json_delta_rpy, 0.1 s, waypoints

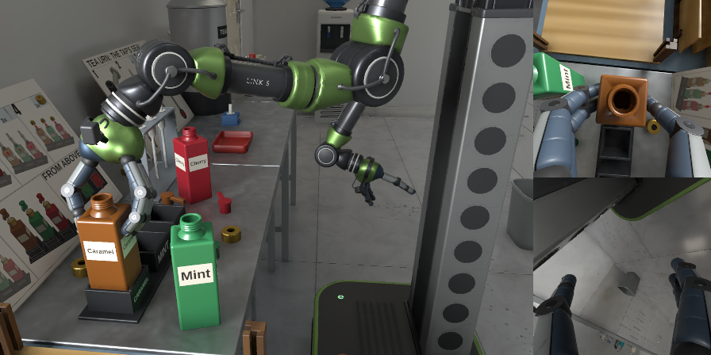R 17 -205 605, -65 -15 -75, 69 -52 -50, 126, tips 0 -75 146, 12 74 147, -12 74 147. L 528 553 914, -2 49 -87, 100 1 -1, 50, tips 0 34 145, 12 -33 147, -12 -33 147. Base. Camera 239 1055 1217, 12 -91 -41, -99 -12 -2

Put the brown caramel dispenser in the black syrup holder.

{"right": {"position": {"x": 0.1, "y": -0.4, "z": -0.3}, "index": {"index_x": 0.0, "index_y": -0.1, "index_z": 0.0}, "middle": {"middle_x": 0.0, "middle_y": -0.1, "middle_z": 0.0}}, "left": {"position": {"x": 0.0, "y": 0.4, "z": -8.7}, "rotation": {"roll": 0.4, "pitch": 0.3, "yaw": -0.6}, "grip": 0.28, "thumb": {"thumb_x": 0.0, "thumb_y": -21.1, "thumb_z": -5.6}, "index": {"index_x": 0.0, "index_y": 18.3, "index_z": -4.0}, "middle": {"middle_x": 0.0, "middle_y": 18.3, "middle_z": -4.0}}, "base": {"forward": -0.5, "left": 0.7, "turn_left": 0.0}}
